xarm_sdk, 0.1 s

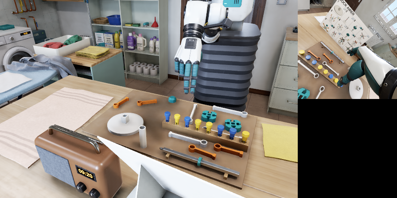R 661 -104 243, 0 0 -100, 100 0 0, 96, tips 15 -12 123, 24 105 124, 6 106 125, -10 40 66, -21 39 60. Base. Camera 1327 -28 553, -82 -28 -49, -30 95 -4
arm.set_servo_cartesian([661.0, -103.7, 242.5, -179.9, -0.1, 90.1])
arm.set_gripper_position(850)
arm.move_thumb(15.0, -12.3, 123.0)
arm.move_index(23.7, 105.4, 124.3)
arm.move_middle(5.9, 106.1, 125.3)
arm.move_ring(-9.9, 40.0, 66.3)
arm.move_little(-21.1, 39.1, 59.9)
base.move(0.0, 0.0, 0.0)

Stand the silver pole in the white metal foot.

arm.set_servo_cartesian([660.8, -103.5, 242.6, -180.0, 0.0, 90.1])
arm.move_thumb(14.9, -11.9, 123.1)
arm.move_index(23.1, 105.6, 124.3)
arm.move_ring(-10.0, 40.3, 66.2)
arm.move_little(-21.4, 39.2, 60.1)
base.move(33.2, 46.5, 1.4)
